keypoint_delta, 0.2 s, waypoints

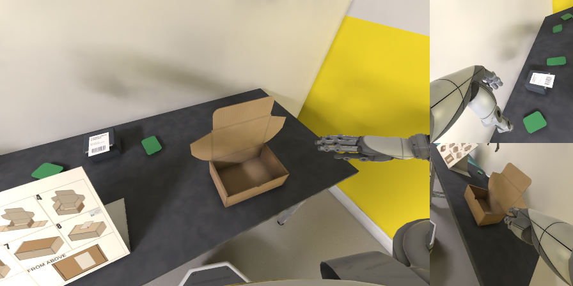R 424 451 305, -15 98 9, -85 -17 50, 39, tips 30 105 101, 29 155 105, 5 166 110, -19 156 105. L -669 270 380, 0 100 0, -23 0 -97, 87, tips 10 1 134, 25 -102 135, 7 -103 135, -11 -103 131. Base. Camera 1453, 0 74 67, 100 0 0

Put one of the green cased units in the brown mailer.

R501500500496500501503501497t500500500i500500500m500500500r500500501 L501520498t500499499i500500500m500500500r500500500 B500500500
